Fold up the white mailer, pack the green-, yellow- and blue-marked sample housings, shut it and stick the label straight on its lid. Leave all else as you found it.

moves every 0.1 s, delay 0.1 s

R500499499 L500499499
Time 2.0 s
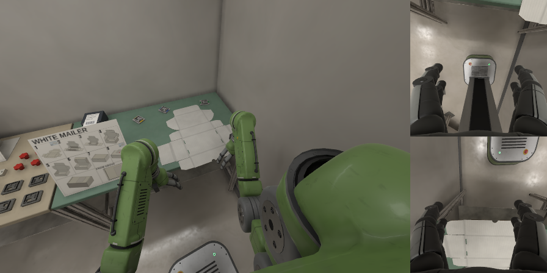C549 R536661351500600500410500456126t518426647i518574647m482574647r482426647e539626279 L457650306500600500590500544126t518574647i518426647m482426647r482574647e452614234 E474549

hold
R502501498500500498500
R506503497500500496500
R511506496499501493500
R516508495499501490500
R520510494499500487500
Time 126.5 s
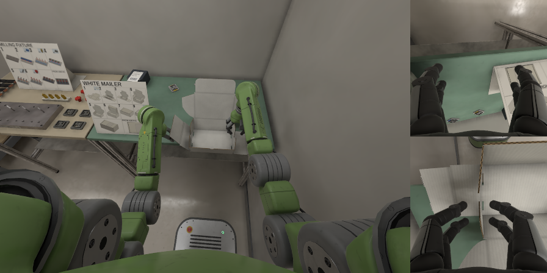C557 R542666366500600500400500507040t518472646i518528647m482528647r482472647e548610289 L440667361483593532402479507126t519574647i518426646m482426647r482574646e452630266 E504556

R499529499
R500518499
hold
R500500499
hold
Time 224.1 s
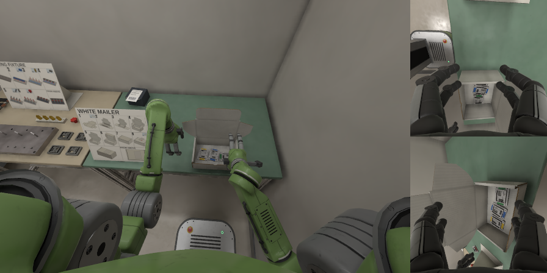C557 R533653329504567574496575434126t518426646i518574646m482574646r482426647e562632216 L467659341509599508505492600070t519544647i518458647m482458647r482542647e454624265 E504556

Lt500497500i500501500m500500501r500499500
R499502503501500500500 Li500497500m500496500r500502500
R497508516505500499500 Lt500498500m500494500
R495515529509500499500
R495521534509500499500
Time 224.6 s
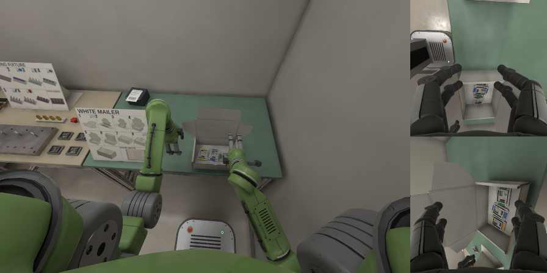C557 R532655334505563577496577437126t518426646i518574646m482574646r482426647e561634219 L467659341509599508505492600065t519541647i518460647m482459647r482540647e454624265 E504556

R496526531506500500500
R499529524504500500500
R501529516
R501524508
R500519503
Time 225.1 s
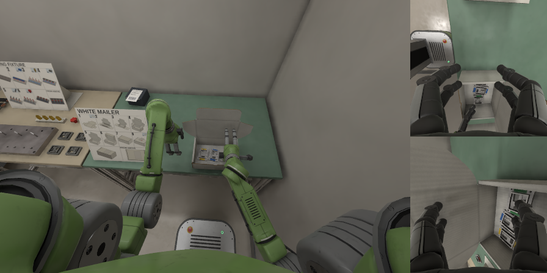C557 R531669347506557582497582443126t518426646i518574646m482574646r482426647e557639224 L467659341509599508505492600066t519541647i518459647m482459646r482540647e455624265 E504556

R500517501
R500516502
R500516502
R501517500
R501516500
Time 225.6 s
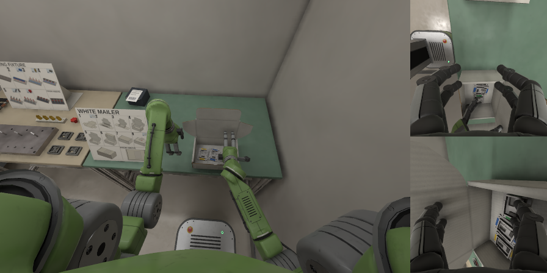C557 R531676349505557582497582443126t518426646i518569648m482569648r482426647e556640227 L467659342509599508505492600066t519541647i518459647m482459646r482540647e455624266 E504556

Ri500508497m500508497
Ri500512496m500512496
Ri500514495m500515495
Ri500517494m500517494 L499501507
Ri500518493m500518493 L495503524497501498500
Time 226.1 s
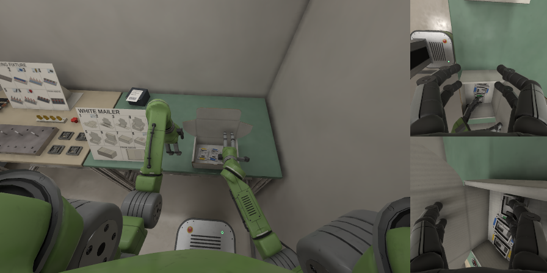C556 R531677349505558581497582442123t518426646i518565649m482564650r482426647e556640227 L467659342509599508505492600066t519541647i518459647m482459646r482540647e455624267 E504556

Ri500519492m500520492 L491505542495501497500
Ri500521492m500521492 L489505552495501496500
Ri500522491m500522491 L490505554495501496500
Ri500522491m500522490 L494503554497500497500
Ri500522490m500522489 L497501554499500498500
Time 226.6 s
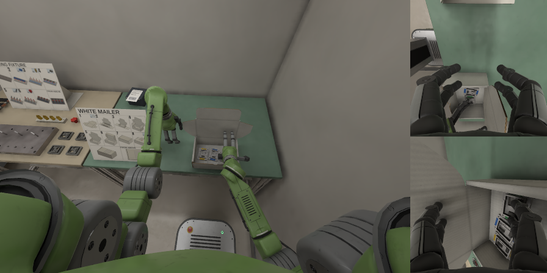C557 R530676350505557582497582443126t518426646i518568649m482568649r482426647e556640227 L463661363515599498507501600066t519541647i518459647m482459646r482541647e453617293 E504556

Ri500522489m500523489 L501499554
Ri500523489m500523489 L506497548502500498500
R503515497i500524488m500524488 L518496526502499494500
Ri500524488m500524488 L525497501501499490500
Rm500524487 L518499479501500489500
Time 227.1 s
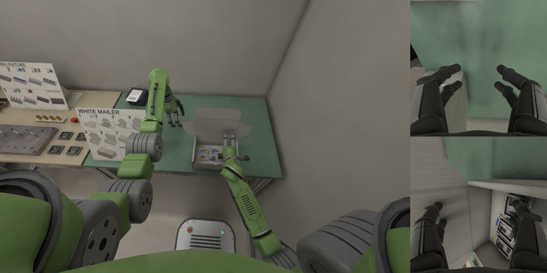C557 R530676350505557582497582443126t518426646i518570648m482570648r482426647e556640227 L467661383522597497507502600066t519541647i518459647m482459646r482541647e453609308 E504556

Ri500525487m500525487 L509501468501500489500
L509503464500500489500
Ri500526486m500526487 L516504466499500489500
Ri500526486m500526486 L524504473498500488500m500497500
Ri500527485 L531505481498500486500
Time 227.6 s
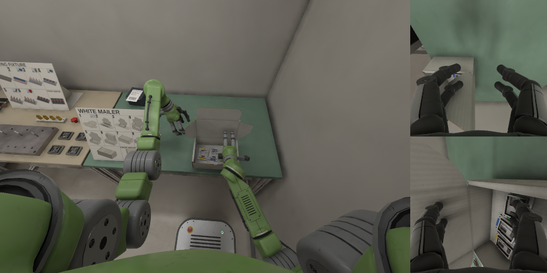C556 R531675350505556583497583444126t518427647i518571648m482571648r482427647e556640227 L475661368540591498507499600066t519541647i518459647m482461646r482541647e452618293 E504556

Rm500527484r500498500 L536506491498500482500
Rm500527483 L535506499498500480500m500496501
Rt500499500i500525485m500527482r500498499 L522504502499500486500m500496501
Rm500527481
Ri500525486m500527481r500500499 Lm500499500
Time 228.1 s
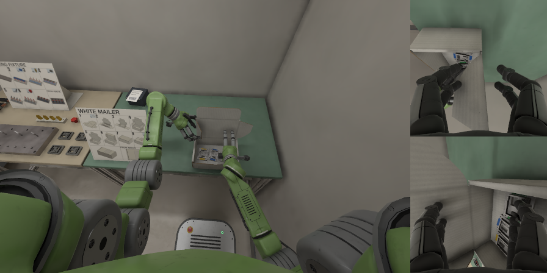C557 R531675350505556583497583444126t518426647i518574646m482572649r482426647e556640227 L490663364563578496507500600066t519541647i518459647m482457647r482541647e452621290 E504556

Rm500525482
Rm500523485 Lm500501500
hold
Rm500520489 L502501502
Ri500526484m500519491r500500501 L502502503m500502500
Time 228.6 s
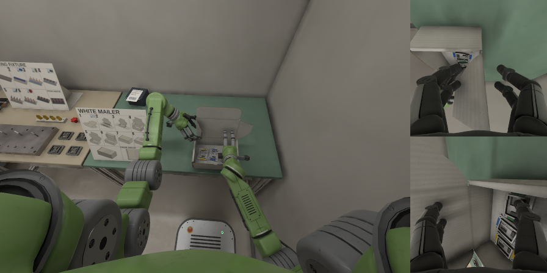C556 R531675350505557582497582443126t518426647i518573648m482577642r482426646e556640228 L490663364563578496507500600066t519541647i518459647m482456647r482541647e452621291 E504556

Rm500518492 Lm500503499
hold
Ri500526484m500518492r500501500 L501500501m500504499
Rm500518493
Rm500518493 Lm500503500
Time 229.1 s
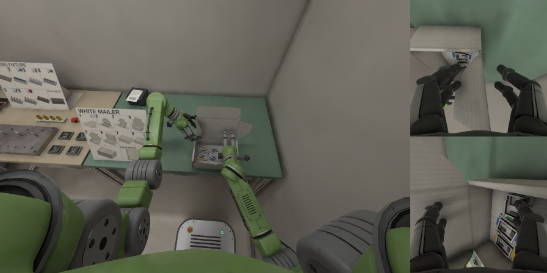C556 R530675350504557582497582443126t518426647i518574646m482576644r482426647e556640228 L490663365563578496507500600066t519541647i518459647m482458646r482541647e452621291 E504556

Rm500517492
Lt500499500i500501500r500499500
R503519498i500522487 L502501501499500499500t500495500i500505500m500500501r500495500
Ri500522488 L504501501499500497500
L506501500500500496500t500495500i500505500r500495500
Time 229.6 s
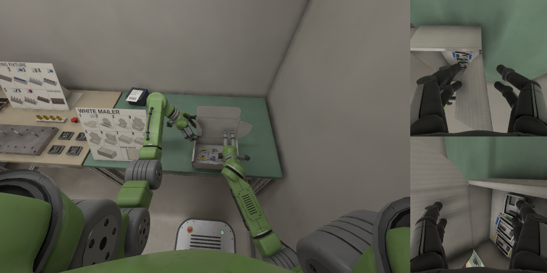C556 R530675350504558581497582442126t518426647i518576645m482575647r482426647e556640228 L490663365564577496507500600060t519538647i518461647m482459646r482538647e452621291 E504556

Ri500521488 L507501500500500496500t500495500i500505500r500495500
Ri500521488m500517490 L507501500499499496500t500495500i500505500r500495500
L507502501499499496500t500494500i500505500r500495500
Ri500521488 L506502501500500496500t500494500i500505500r500495500
Ri500520489 L506502501500500496500t500494500i500506500r500495500
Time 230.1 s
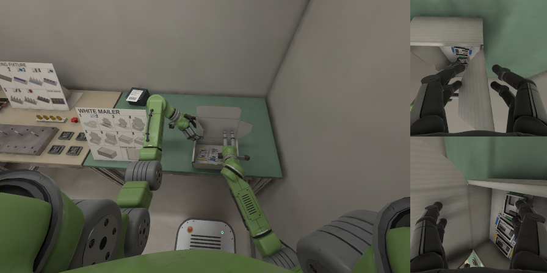C556 R530675350505558581497581442126t518426647i518576646m482575646r482426647e556640228 L494663364569572496506500600045t519530647i518468647m482459647r482531647e452622291 E504556

Rm500516491 L506502500500499496500t500494500i500506500r500495500
L507502500499499496500t500494500i500506500r500495500
Rm500516492 L507501501499500496500t500494500i500506500r500495500
Ri500520489 L506501501500500496500t500494500i500506500r500495500
L504502501t500499500i500502500m500500499r500499500
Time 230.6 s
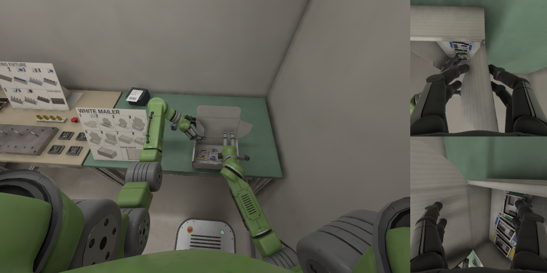C556 R530675350505558581497581442126t518426647i518575646m482575646r482426647e556640228 L497663364574567495506500600029t519521647i518476647m482458647r482525647e452623290 E504556

L503502501t500492497i500512496m500512499r500489497
Rm500515493 Lt500483492i500526489m500528494r500475490
Lt500474487i500537480m500540488r500464481
Lt500477488i500529485r500470484
Rt501500500i500519489 Lt500476489i500521490m500519493r500470485
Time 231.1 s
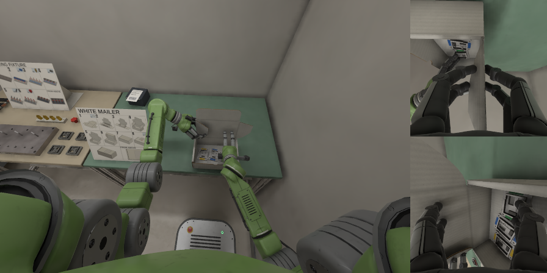C556 R530675349504558581497582442126t518426647i518575646m482575646r482427647e557640227 L497664364575566496506500600000t519510643i518494641m482489639r482511642e452624290 E504556

Lt500479490i500521490m500510497r500473486
Rr500499500
Ri500519490 Li500523488m500512495
hold
Rm500515493 Lm500513494
Ri500518491
Rt501499499m500515492r500498499
Rt502499499
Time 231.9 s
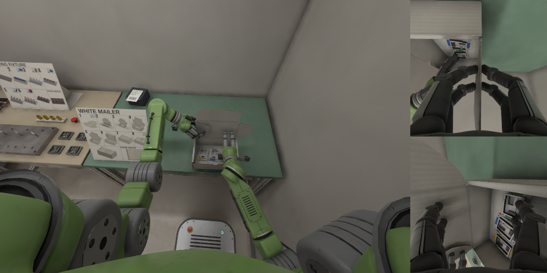C556 R530675349504558582497582443126t518426647i518575646m482574647r482427647e557639227 L497664364575566496505499600000t519509644i518493642m482489641r482509644e452624290 E504556

Li500522489m500514493
hold
Rt499500501 L501501501500500500500
Ri500518491
Lt499480489m500515492
